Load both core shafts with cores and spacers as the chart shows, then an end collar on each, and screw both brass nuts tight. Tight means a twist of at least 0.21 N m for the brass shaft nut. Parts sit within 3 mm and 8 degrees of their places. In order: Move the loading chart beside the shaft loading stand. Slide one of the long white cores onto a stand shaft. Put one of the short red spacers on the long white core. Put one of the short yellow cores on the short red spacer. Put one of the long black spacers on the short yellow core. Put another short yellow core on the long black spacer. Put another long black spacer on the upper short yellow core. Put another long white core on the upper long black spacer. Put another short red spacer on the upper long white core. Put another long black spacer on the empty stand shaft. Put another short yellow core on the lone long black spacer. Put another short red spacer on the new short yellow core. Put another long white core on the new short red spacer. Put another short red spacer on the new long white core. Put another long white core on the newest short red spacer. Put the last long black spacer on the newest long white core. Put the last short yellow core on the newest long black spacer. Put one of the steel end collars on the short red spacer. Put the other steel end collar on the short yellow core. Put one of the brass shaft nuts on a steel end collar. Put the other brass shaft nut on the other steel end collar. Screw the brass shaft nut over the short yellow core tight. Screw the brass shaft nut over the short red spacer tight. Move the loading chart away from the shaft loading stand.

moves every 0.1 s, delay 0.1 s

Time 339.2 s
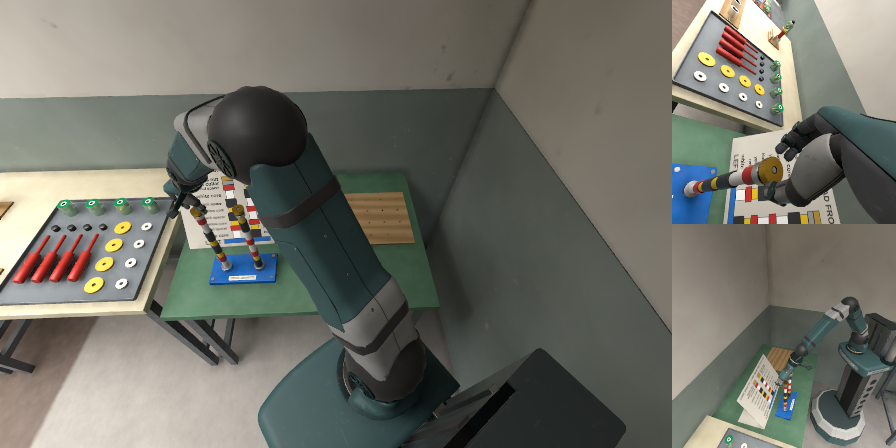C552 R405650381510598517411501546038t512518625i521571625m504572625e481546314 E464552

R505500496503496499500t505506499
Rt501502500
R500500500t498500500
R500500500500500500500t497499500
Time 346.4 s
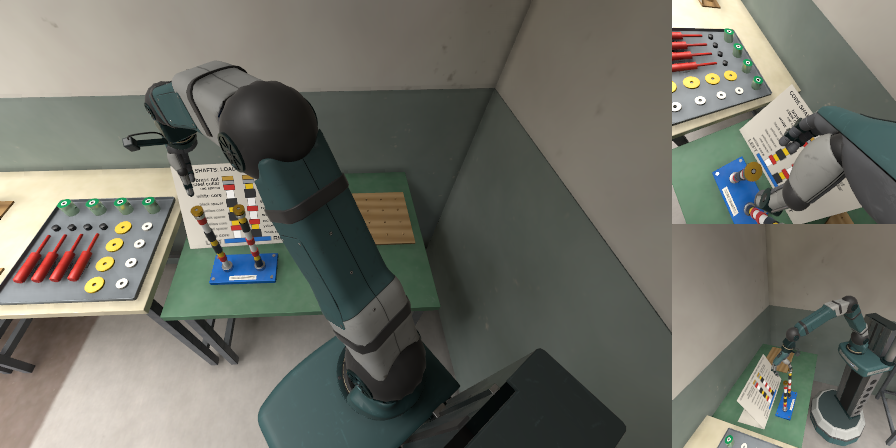C552 R409629385504594466458533585064t515507624i521586626m504586625e482548319 E464552

R509497516489511493500
R509504517489511493500
R509510517490512493500
R509513516490511493500
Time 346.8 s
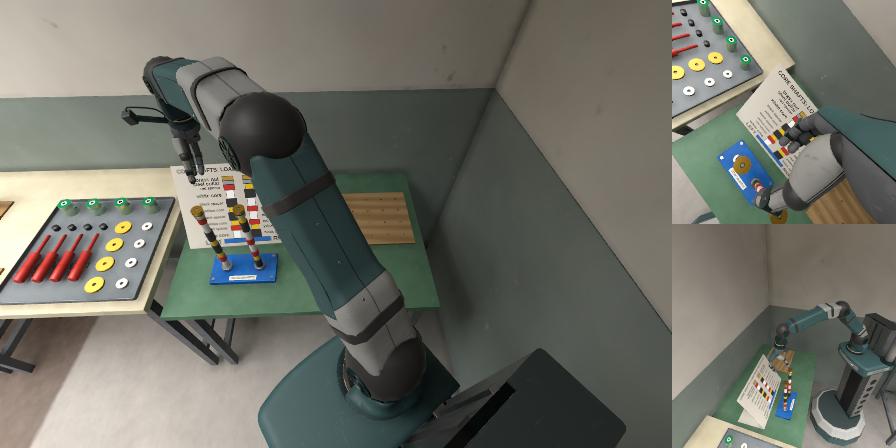C552 R413628391506587450477549584064t515507624i521586626m504586625e477557328 E464552

R508513515491510494500
R507510513494507495500
R506506510497505497500
R504502505
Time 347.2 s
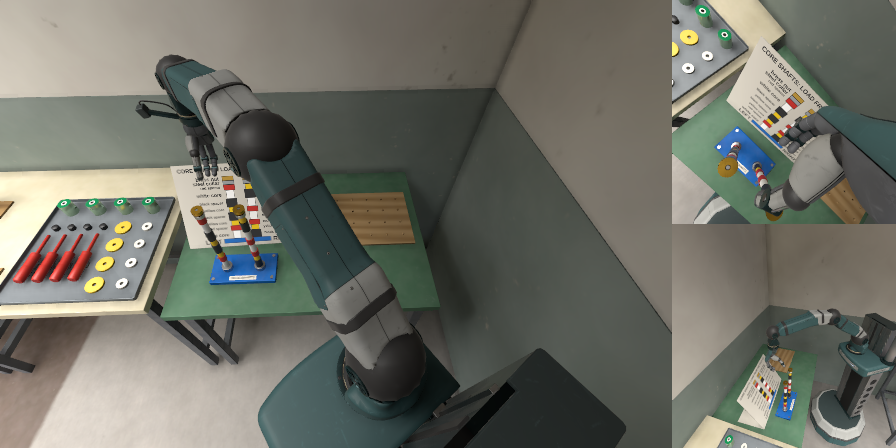C552 R416632396506580441492560580064t515507624i521586626m504586625e475567336 E464552

hold
R500500500500500500500
hold
R500500500
hold
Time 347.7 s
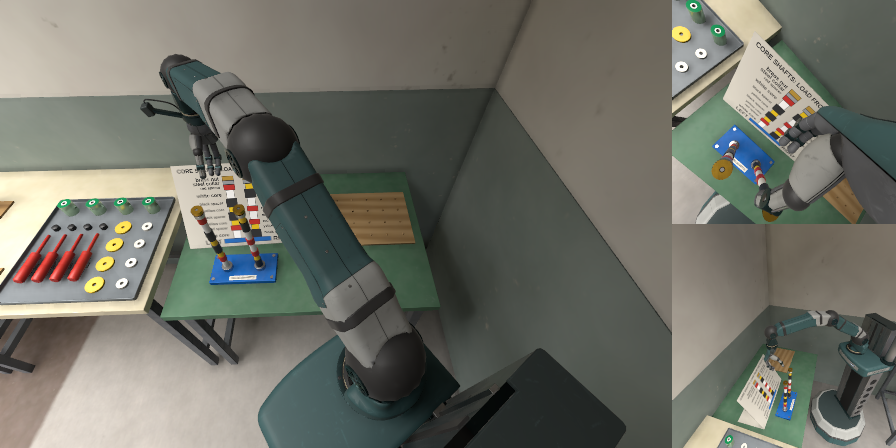C552 R417633397505580440493560580064t515507624i521586626m504586625e475567336 E464552

R502499501 B501500501
R503500501 B501500503
R504500500 B502500505
R505500499500501500500 B503500507
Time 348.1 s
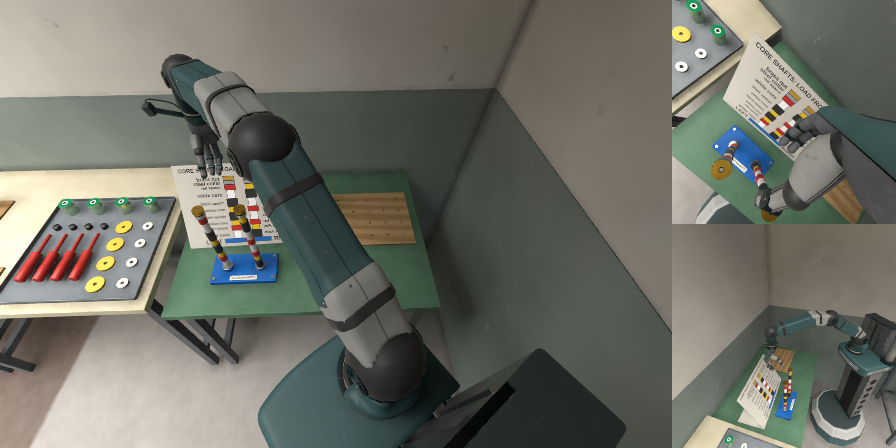C552 R418633398505580440493560580064t515507624i521586626m504586625e475567336 E464552

R506499499 B505500509
R508500500500501500500 B505500510
R511500501500502500500 B506500512
R514500502500502500500 B507500514
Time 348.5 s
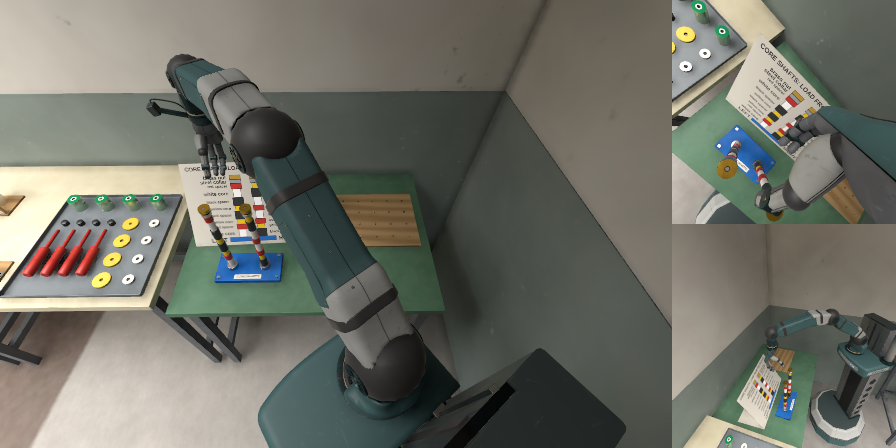C552 R421633397504580440495560580064t515507624i521586626m504586625e477564335 E464552

R515500502500502500500 B508500515
R517501503500503500500 B508500516
R519499503500503500500 B509500518
R522499503500503500500 B510500520
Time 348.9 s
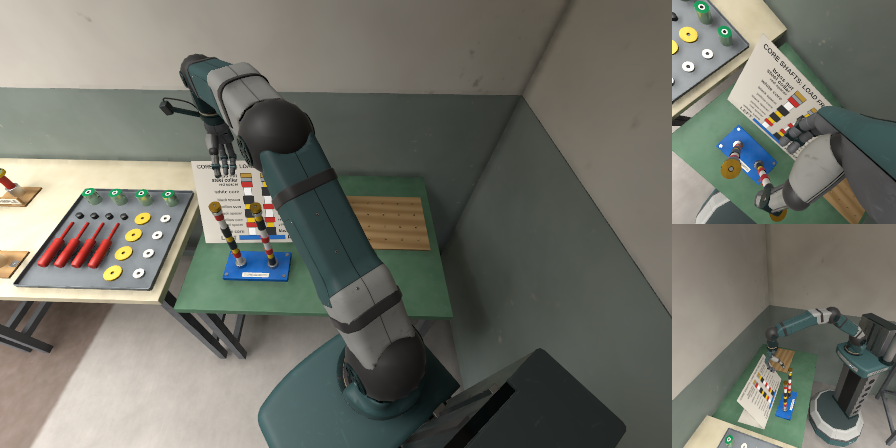C552 R428632399501580440498560580064t515507624i521586626m504586625e481560335 E464552

R522500503500503500500 B510500521
R524500504500504500500 B511500521
R526499504500504500500 B511500522
R527500504500504500500 B512500523
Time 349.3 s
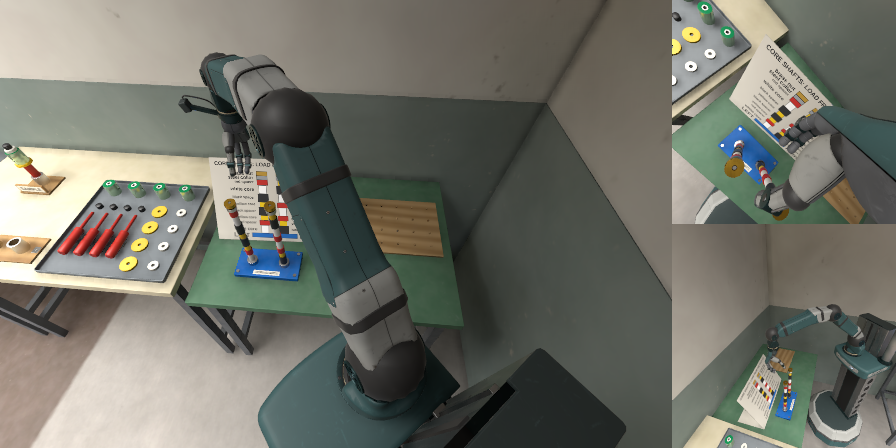C552 R438632400498580440502560580064t515507624i521586626m504586625e487556334 E464552

R528500503500504500500 B512500525
R529500503500504500500 B512500525
R530500503500505500500 B512500525
R531500502499505500500 B513500525
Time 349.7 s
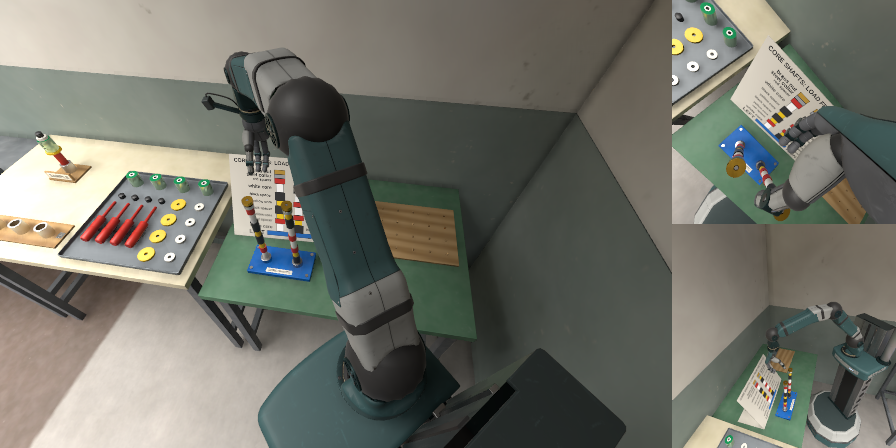C552 R450633402494580440508560580064t515507624i521586626m504586625e493552332 E464552

R531500502499505500500 B513500525
R531500502500505500500 B513500526
R532499502500505500500 B513500525
R532499501500505500500 B513500525
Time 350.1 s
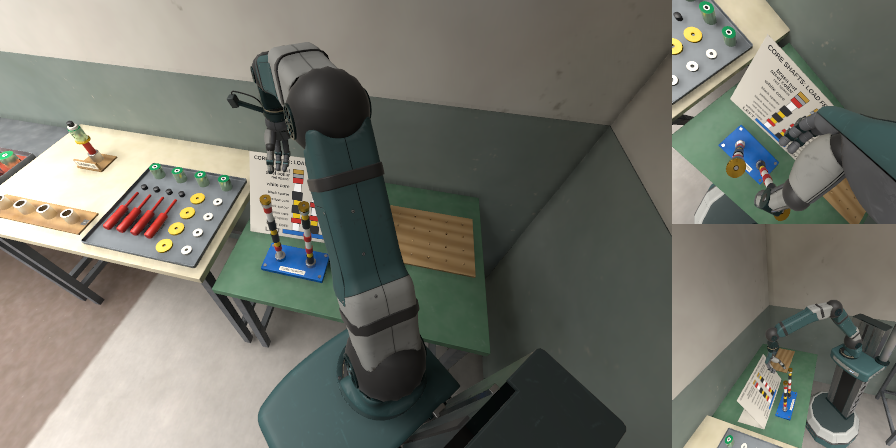C552 R463632403490580441514560579064t515507624i521586626m504586625e499549331 E464552

R531500501500504500500 B512500525
R531500500500504500500 B512500524
R531500499500505500500 B512500523
R529500499500505500500 B511500522
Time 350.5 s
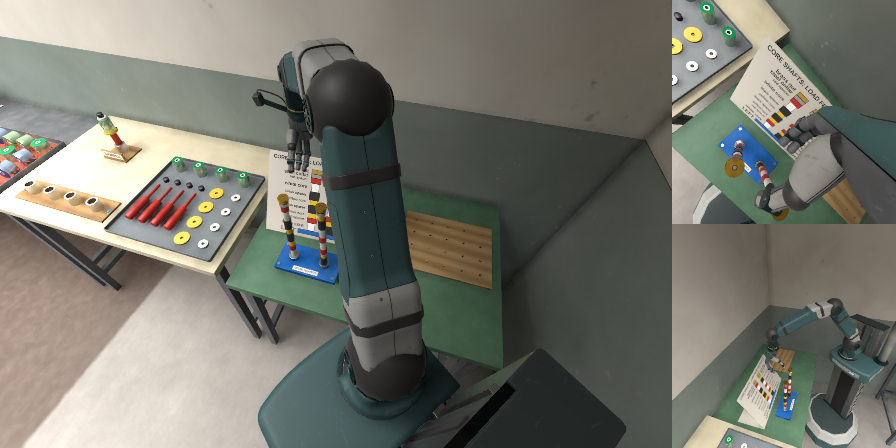C552 R476632403486580442519560578064t515507624i521586626m504586625e505546329 E464552

R528500499499504500500 B510500522
R527499498500504500500 B510500521
R526500498500504500500 B510500519
R525500498500504500500 B509500517
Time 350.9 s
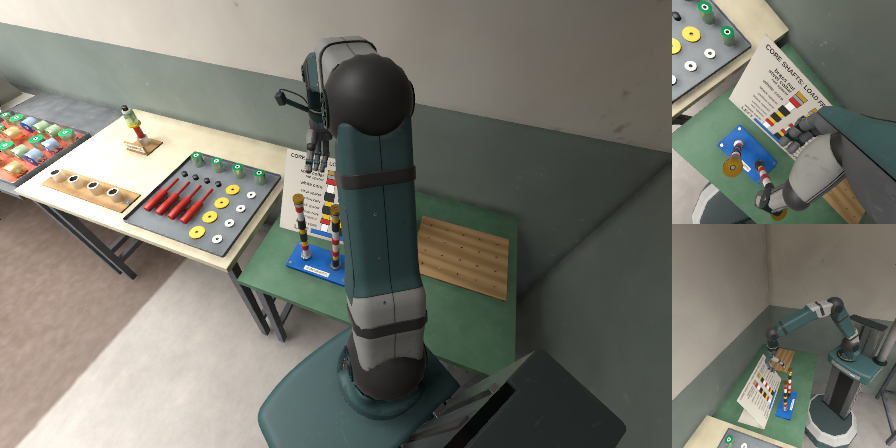C552 R488632402482580443524560576064t515507624i521586626m504586625e509544327 E464552

R524500498500504500500 B508500516
R522500498500504500500 B508500515
R519500498500503500500 B507500513
R517500499500503500500 B506500512
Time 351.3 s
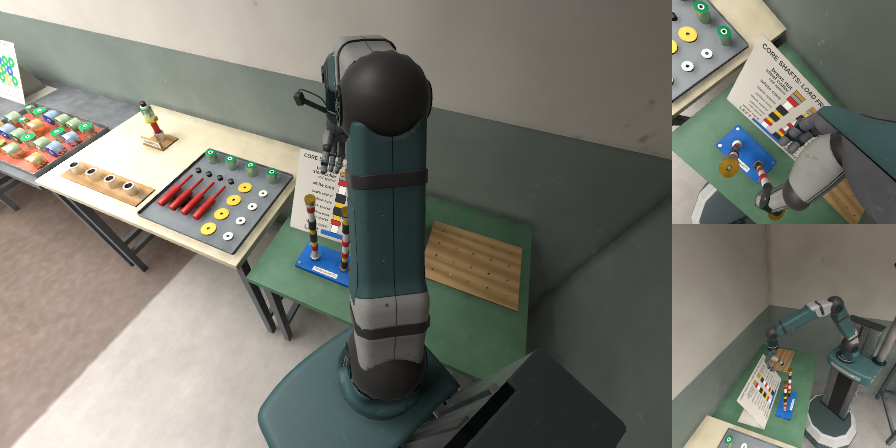C552 R497633402479580444528560575064t515507624i521586626m504586625e513543325 E464552

R516500498500503500500 B505500510
R515500498 B504500508
R512500499500502500500 B503500506
R509500500 B502500504
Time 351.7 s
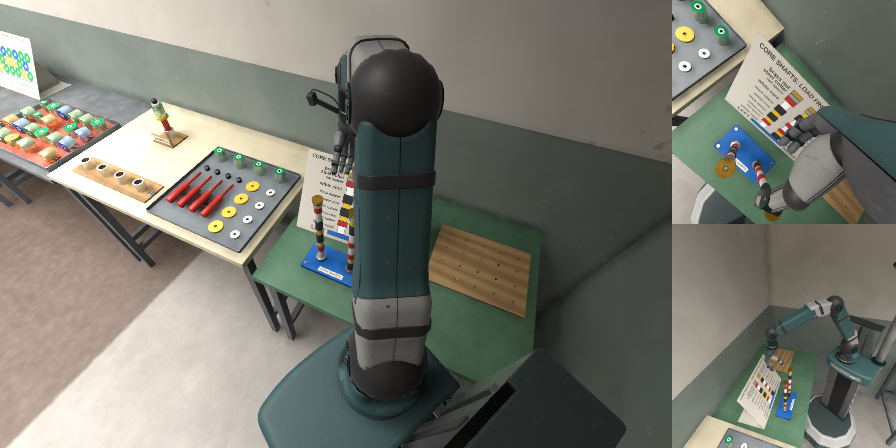C552 R503633401477580445531560574064t515507624i521586626m504586625e515542324 E464552

R507500500500502500500 B502500502
R505500500
R504500501
R504500501
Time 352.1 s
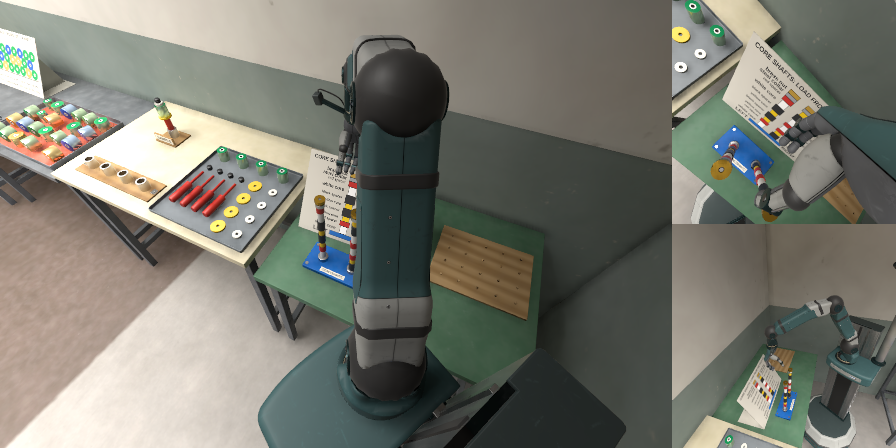C552 R505633401476580445532560573064t515507624i521586626m504586625e516542324 E464552

hold
hold
hold
R505503509
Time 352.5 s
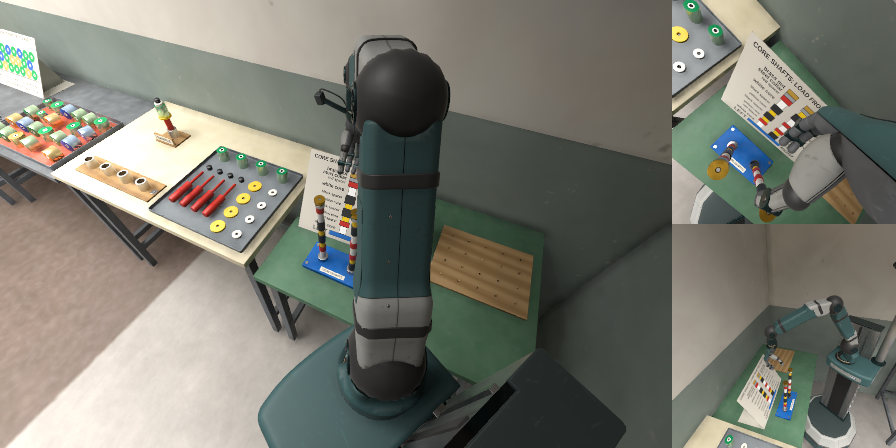C552 R506633402476580445532560573064t515507624i521586626m504586625e516542324 E464552

R510506520501501500500
R515509531
R518510536502500500500
R520510540502500500500
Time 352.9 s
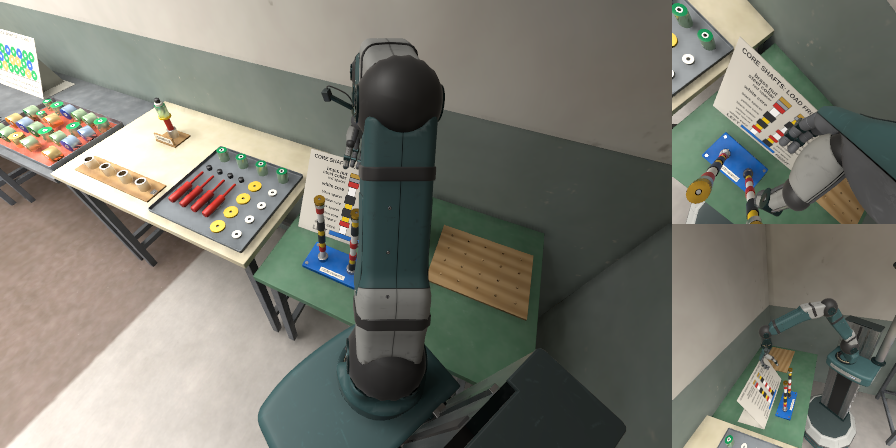C552 R511636413475581446533559574064t515507624i521586626m504586625e518549334 E464552

R520510541502501500500
R520511541503501500500
R520512540503500500500
R519515539
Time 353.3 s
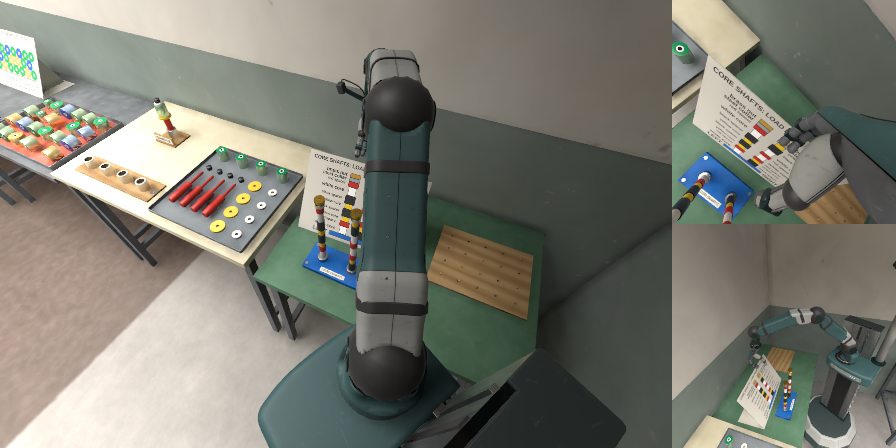C552 R520640431475582449533557575064t515507624i521586626m504586625e522562347 E464552

R518519537502499500500
R514527530501499500500
R510532521
R505529511500500500500
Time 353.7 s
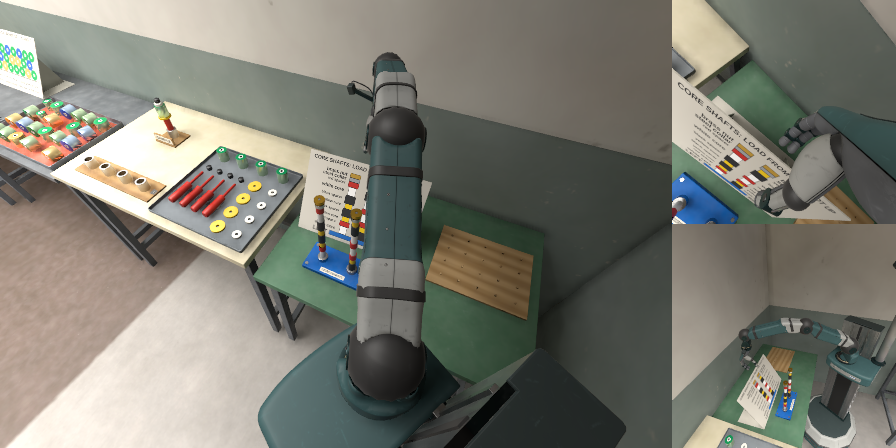C552 R526651443476582449533557576064t515507624i521586626m504586625e525581359 E464552

R502523504500500500500
R499520500499500500500
R498522498
R498523497498499500500
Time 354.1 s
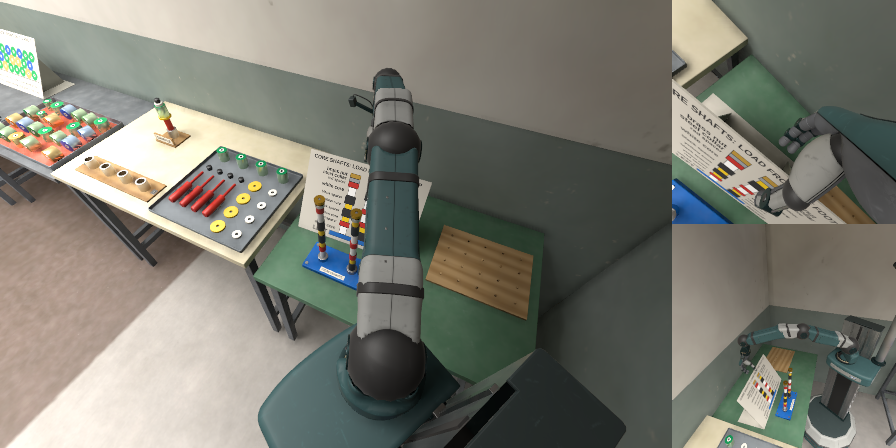C552 R526660444476582448532558575064t515507624i521586626m504586625e525586361 E464552

R498522495498499500500
R498518495498499500500
R498514496498500500500
R499509498
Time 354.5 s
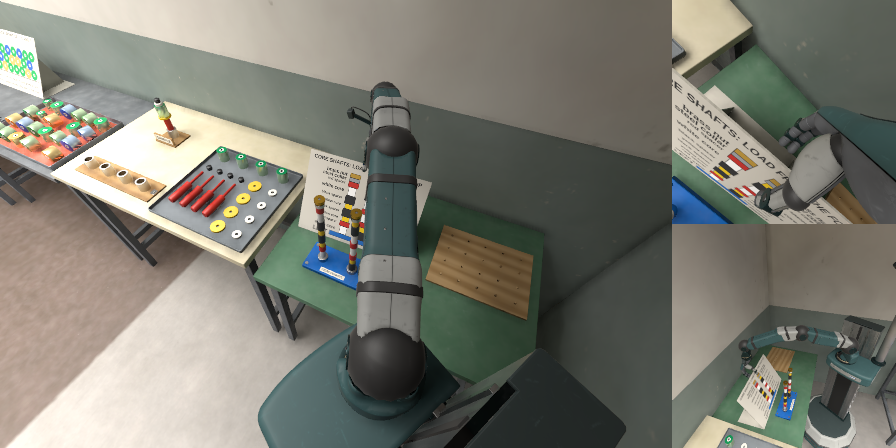C552 R525668442476580445531560573064t515507624i521586626m504586625e525589362 E464552

hold
hold
hold
Rt500505500i500496500m500495500
hold
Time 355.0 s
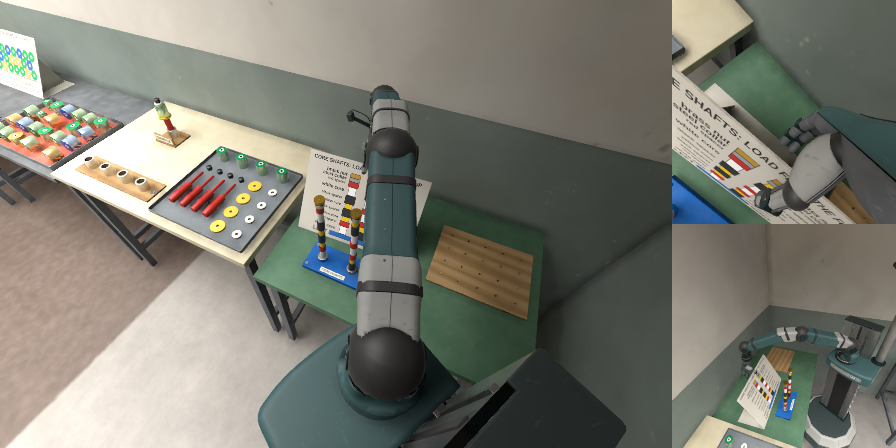C552 R525669442476580444532560573062t515508624i521585626m504585625e525590362 E464552

Rt500505500m500495500
Rt500504500i500496500m500495500
Rt500504500i500496500m500495500
Rt500504500i500495500m500495500
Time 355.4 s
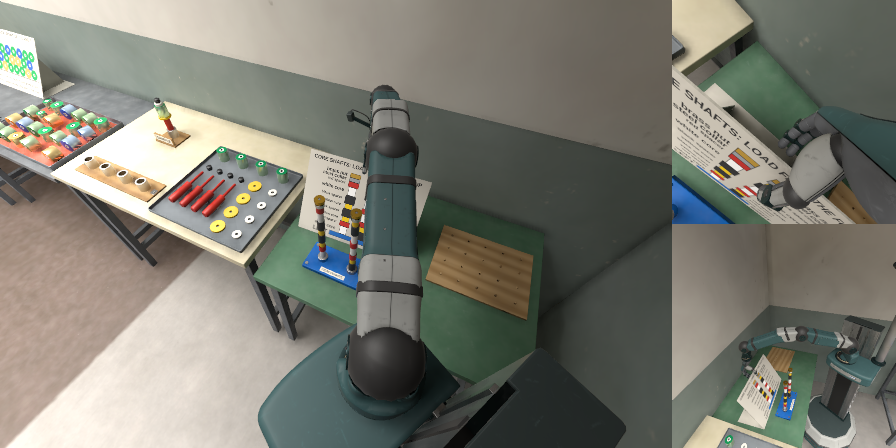C552 R525669442476580444532560573050t515514624i521580626m504578625e525590362 E464552

Rt500504500i500495500m500495500
Rt500504500i500494500m500495500
Rt500504500i500494500m500495500
Rt500504500i500493500m500495500
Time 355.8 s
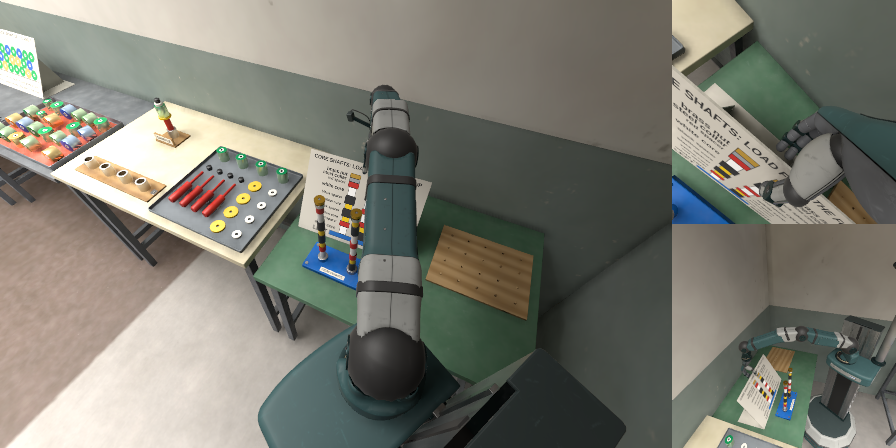C552 R525669442476580444532560573039t515518624i521573626m504572625e525590362 E464552

Rt500504500i500493500m500495500
Rt500504500i500493500m500495500
Rt500504500i500493500m500495500
Rt500504500i500493500m500495500
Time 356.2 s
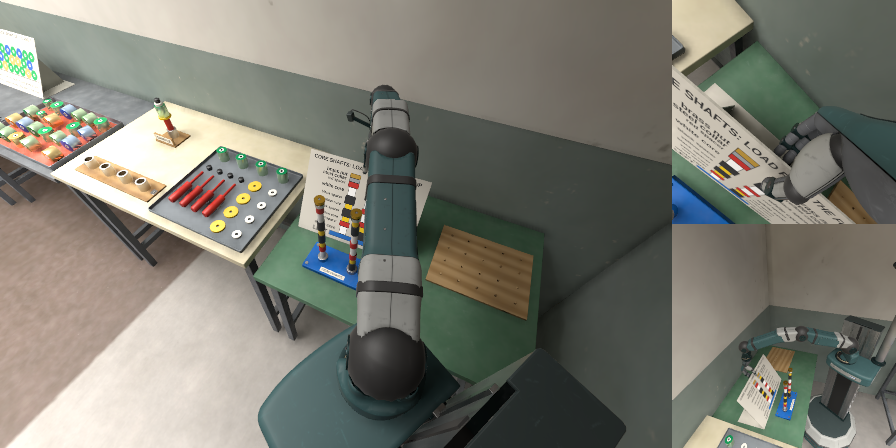C552 R525669442476580444532560573027t515523624i521565626m504566625e525590362 E464552

Rt500505500i500493499m500495500
Rt500505500i500493499m500495500
Rt500505500i500494500m500495500
Rt500505500i500496500m500495500
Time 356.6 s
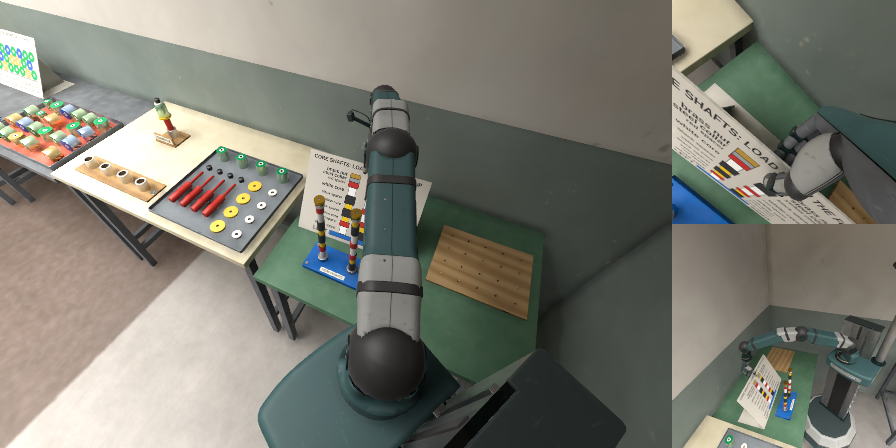C552 R525669442476580444532560573015t516528625i521556625m504560625e525590362 E464552

Rt499505500i500495500m500495500
Rt499505500i500495500m500495500
Rt500505500m500495500
Rt500506500m500495500
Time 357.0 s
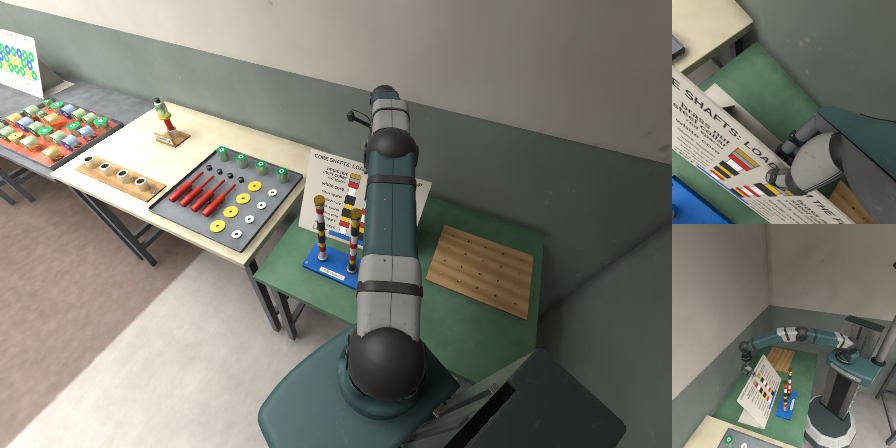C552 R525669442476580444532560573004t515534625i521551626m504554625e525590362 E464552

Rt500502500i500498499m500499500
Rt501512496i499490496m500497498
Rt503524490i498482492m501494496
Rt504532483i497477488m501491494
R499498497t504531484
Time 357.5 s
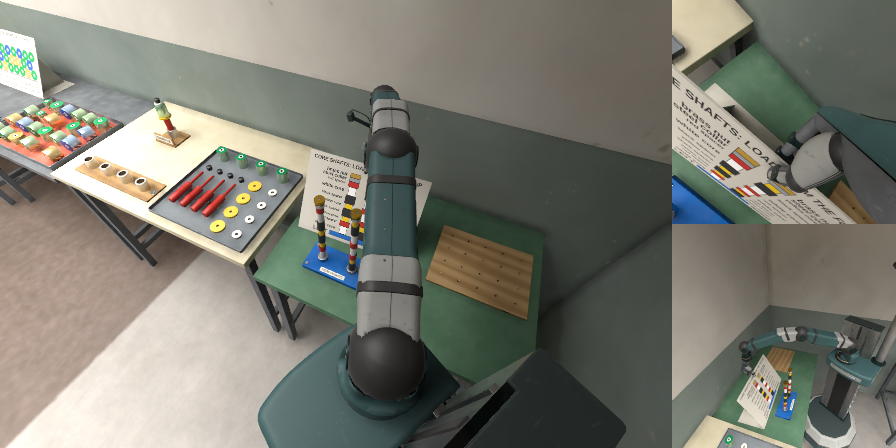C552 R525669442476580444532560573000t515537624i521549625m504550624e525590362 E464552

R496495492t504531485i497477488m500491496
R495491489
R495488489
R497484493
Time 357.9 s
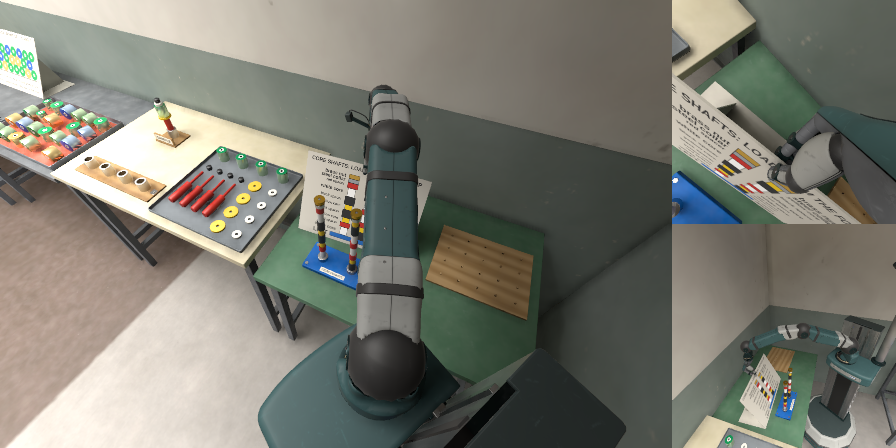C552 R523666438476580445532560573000t515537624i521549625m503550624e524582359 E464552

R500478497
R503472497
R506468495
R513467491
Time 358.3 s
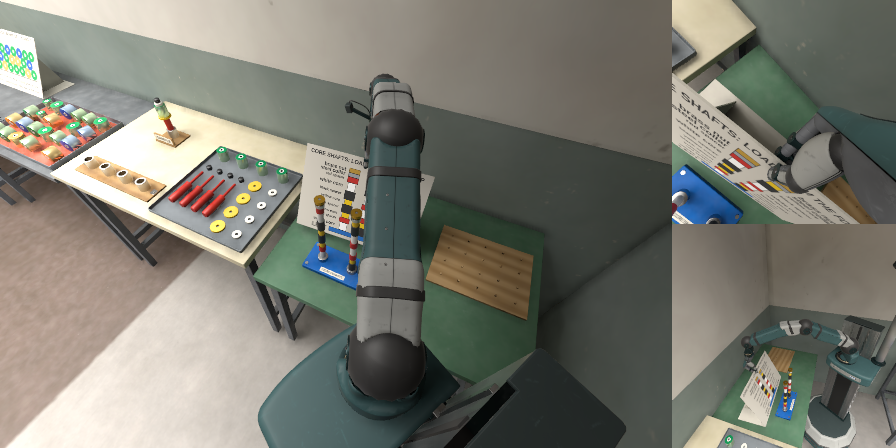C552 R524656436476580445532560574000t515537624i521549625m503550624e524576356 E464552

R523470487
R532477482
R538487479
R540494478499501500500
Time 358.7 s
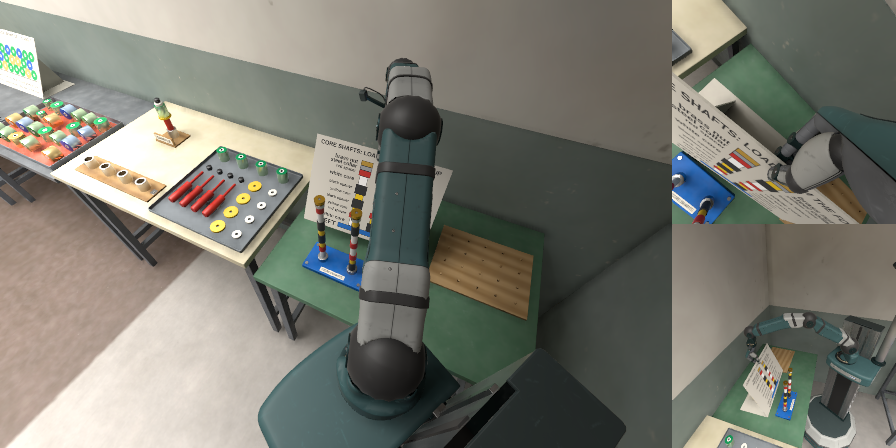C552 R537646430476580445532560574000t515537624i521548625m503550624e529567350 E464552

R540498477
R540498477
R540499477
R540499478500501500500
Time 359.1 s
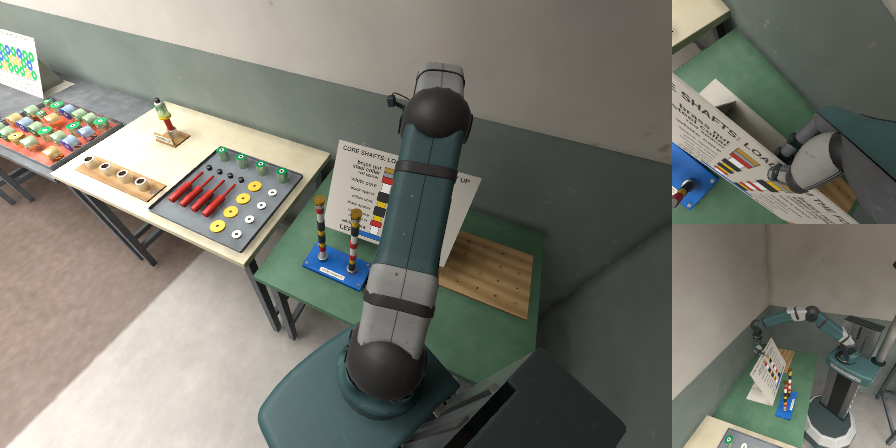C552 R554646420476580445532560573000t515537624i521548625m503550624e537562344 E464552

R540499478
R540499477
R540498477499501500500
R540498477
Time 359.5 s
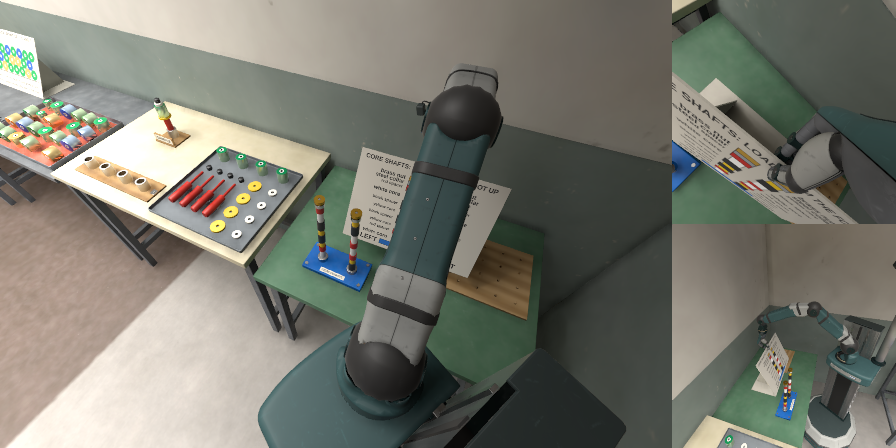C552 R571646411475580446534560573000t515537624i521548625m503550624e544559339 E464552

R538499475
R535499472
R532499468500501500500
R528499463
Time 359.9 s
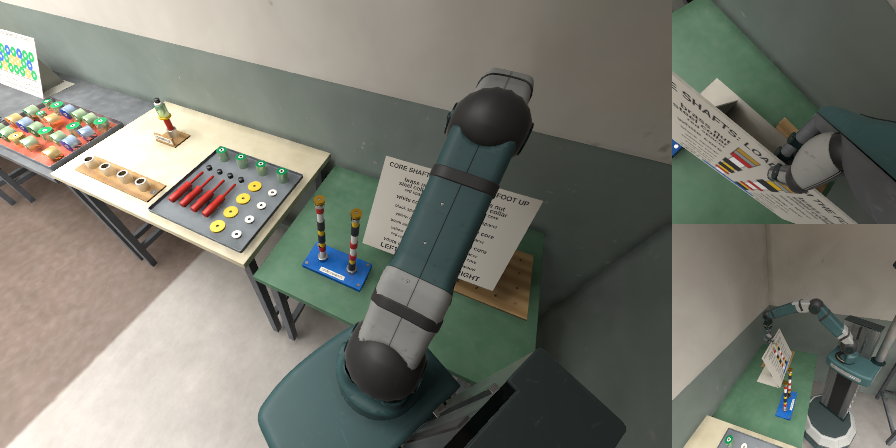C552 R586646399474580446535560572000t515537624i521548625m503550624e550556333 E464552

R522500460
R515500457
R508499455499501501500t504532484m502491494
R502499455
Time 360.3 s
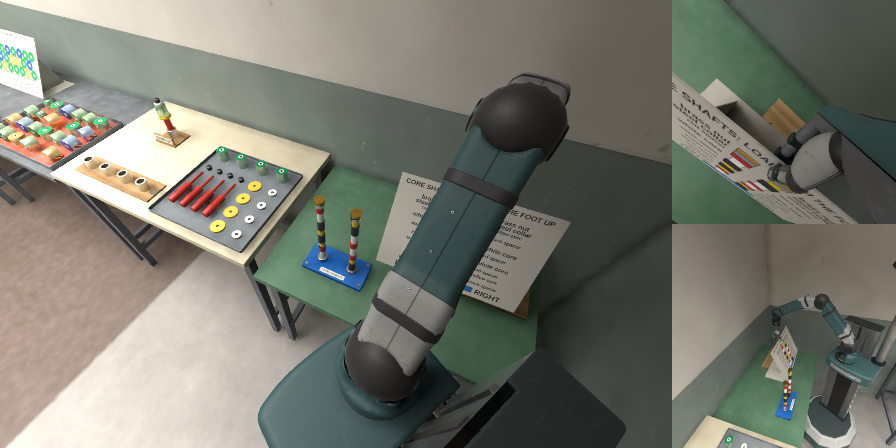C552 R593646381474580446535560572000t515537624i521548625m503550624e551549323 E464552

R497499455
R492499455500501500500
R489499455
R487499455
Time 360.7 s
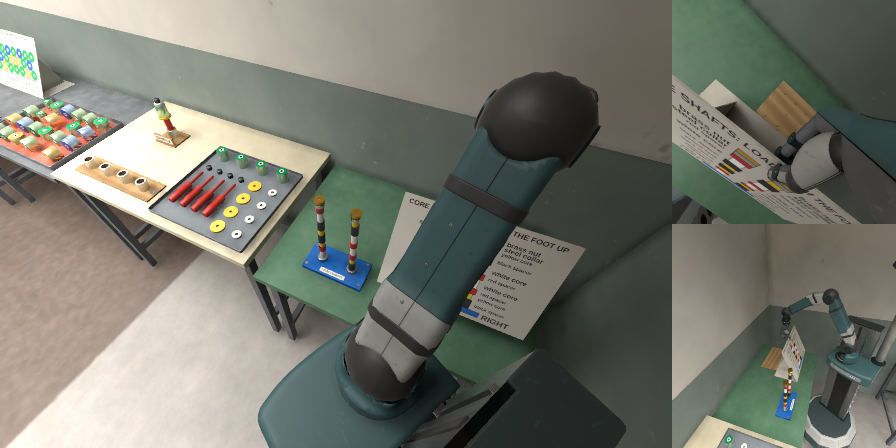C552 R591646362474580447537559572000t515537624i521548625m503550624e546541312 E464552

R487501455499501501500
R488508459
R490518465
R493527475
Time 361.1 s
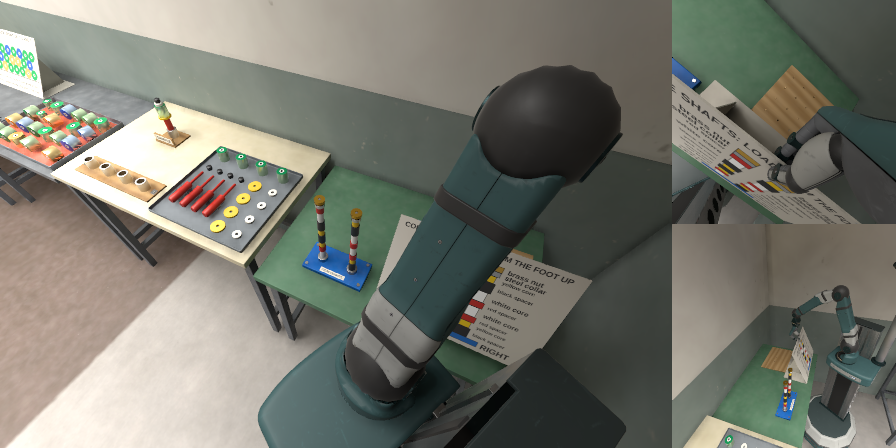C552 R586650345473580447537560571000t515537624i521548625m503550624e542536303 E464552

R496531486
R499531495
R501526499
R502521503
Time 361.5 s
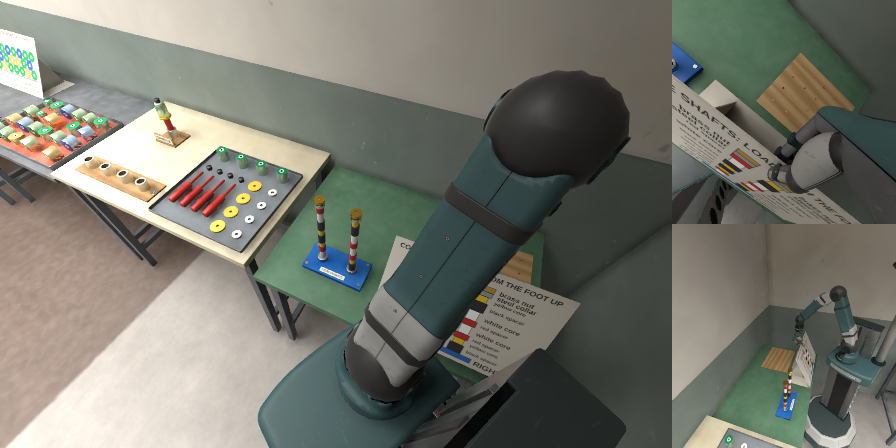C552 R585663341472580446537560571000t515537624i521548625m503550624e547539306 E464552

R503515506
R504511509
R506508511
R505505509
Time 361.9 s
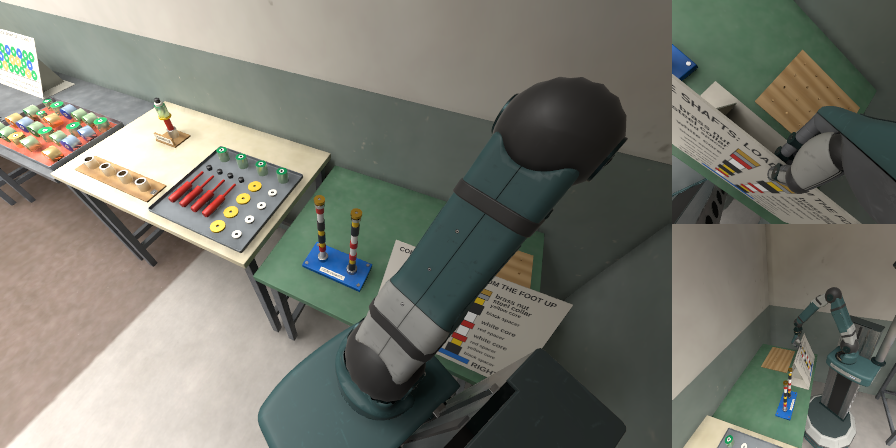C552 R587668344472580446537560571000t515537624i521548625m503550624e551543311 E464552

hold
hold
hold
hold
